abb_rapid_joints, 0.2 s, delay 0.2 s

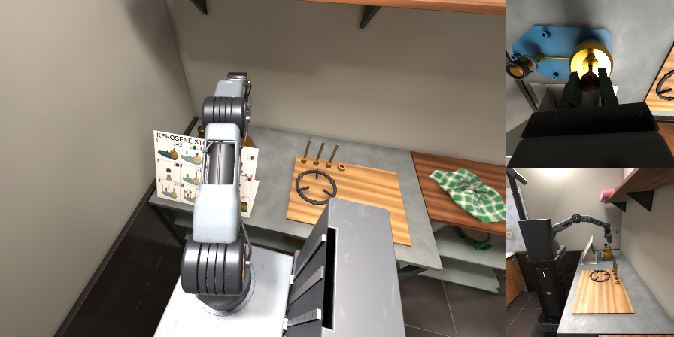R joints 77 59 54 0 56 1, 208 -627 226, 4 -18 -98, -98 -21 0, 28. Torso joints 595. Base. Head -75 52. Camera -40 94 836, 16 -59 -79, -97 -26 0
MoveAbsJ [76.7,58.8,54.4,-0.1,56.3,1.4], vmax, fine, tool0;
g_MoveTo 28.3;
Set_torso [595.1];
Set_base [0.0,0.0,0.0];
Set_head [-74.9,52.1];

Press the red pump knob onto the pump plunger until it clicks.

MoveAbsJ [76.7,59.7,54.7,-0.2,55.4,1.5], vmax, fine, tool0;
g_MoveTo 0.0;
Set_head [-74.8,52.1];
